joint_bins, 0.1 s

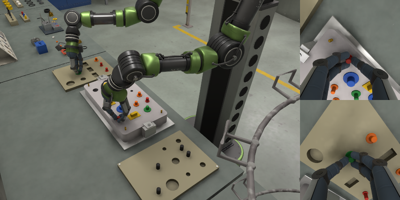R joints 24 18 74 39 -81 103, 576 -366 22, 0 0 -100, -63 -78 0, 3, tips 0 -11 146, 12 10 147, -12 8 147. L joints -12 14 85 24 -69 139, 584 78 56, -2 3 -100, 65 -76 -3, 1, tips 0 10 145, 12 -9 146, -12 -7 145. Torso joints 692. Base. Camera 849 680 668, -43 -64 -64, -83 56 0

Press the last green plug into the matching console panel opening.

128 128 128 128 128 128 0 128 128 128 128 128 128 128 128 128 128 128 128 128 128 128 0 128 128 128 128 128 128 128 128 128 128 128 128 128
